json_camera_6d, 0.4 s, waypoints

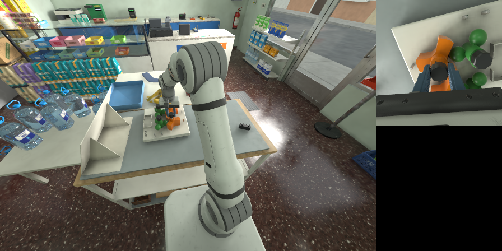R -106 -68 788, 0 67 75, -100 4 -4, 31. Base. Camera 679, 0 -67 -74
{"arm": {"position": [-0.106, -0.068, 0.788], "rotation": [0.061, 0.744, -0.665, -0.998, 0.045, -0.042], "gripper": 0.031}, "base": [0.000, 0.000, 0.000]}

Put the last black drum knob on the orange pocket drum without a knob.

{"arm": {"position": [-0.106, -0.063, 0.795], "rotation": [0.060, 0.745, -0.664, -0.998, 0.045, -0.041], "gripper": 0.017}, "base": [0.000, 0.000, 0.000]}
